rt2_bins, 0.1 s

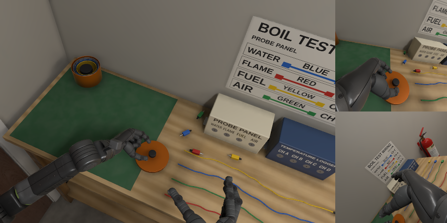R 413 59 358, 43 89 -18, 90 -44 -3, 96, tips 15 -12 123, 21 106 124, 4 106 125, -13 107 122, -28 104 102. L 466 315 55, 53 -53 -67, -71 -70 0, 31, tips 15 -15 124, 15 -78 126, 6 -44 74, -10 -40 66, -21 -39 60. Base. Camera 218 -16 887, 40 40 -82, 78 -62 7

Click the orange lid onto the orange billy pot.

0 128 128 128 128 128 128 0 128 128 128 128 128 128 128 128 128 128 128 128 128 128 128 129 127 127 127 127 128 174 128 128 128 128 128 128 128 128 128 128 128 128 128 128 128 128 128 128
